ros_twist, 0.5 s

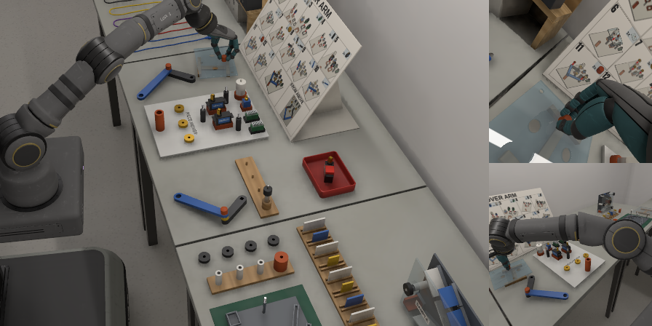R 585 352 34, 0 0 -100, 100 3 0, 7, tips 13 28 104, 17 46 105, 3 48 105. Camera 353 -1159 1134, 14 69 -71, 99 -16 4

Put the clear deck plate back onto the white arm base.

twist: {linear: {x: 0.000, y: 0.000, z: 0.034}, angular: {x: 0.00, y: 0.00, z: 0.00}}
gripper: {position: 0.000}
thumb: {thumb_x: 0.000, thumb_y: 0.005, thumb_z: -0.003}
index: {index_x: 0.001, index_y: -0.004, index_z: -0.001}
middle: {middle_x: 0.001, middle_y: -0.004, middle_z: -0.002}
